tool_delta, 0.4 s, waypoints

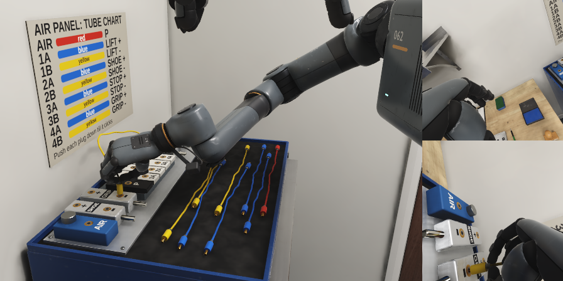R -212 381 769, -48 82 33, -84 -32 -44, 0, tips 16 34 107, 24 51 109, 6 44 75, -13 41 66. L 42 11 320, 0 100 0, 100 0 -1, 96, tips 17 13 122, 29 -106 123, 6 -107 125, -18 -107 121. Base. Camera 453, 0 35 94, 100 0 0

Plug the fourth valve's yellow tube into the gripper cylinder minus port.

R502499504500500500500t502514495i499491493m500500495r500500495 L500500500 B500500500
